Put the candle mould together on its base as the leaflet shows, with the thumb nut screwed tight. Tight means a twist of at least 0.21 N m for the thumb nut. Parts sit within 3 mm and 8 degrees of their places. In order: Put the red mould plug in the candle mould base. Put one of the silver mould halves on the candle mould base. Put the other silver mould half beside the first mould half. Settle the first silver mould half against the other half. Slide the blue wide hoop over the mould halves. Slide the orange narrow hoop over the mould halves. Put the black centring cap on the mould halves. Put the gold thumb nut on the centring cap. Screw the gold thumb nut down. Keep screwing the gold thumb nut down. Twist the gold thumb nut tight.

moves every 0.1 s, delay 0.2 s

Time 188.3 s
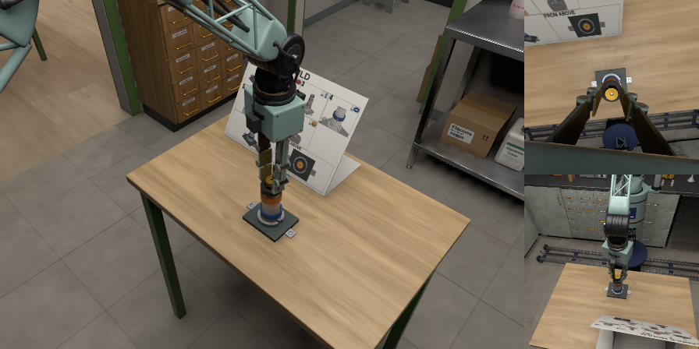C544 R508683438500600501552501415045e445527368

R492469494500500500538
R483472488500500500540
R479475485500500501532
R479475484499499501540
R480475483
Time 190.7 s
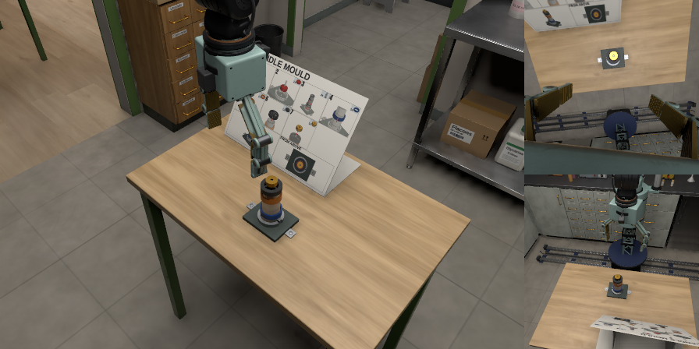C544 R487648423500600501552501415176e424498347

done
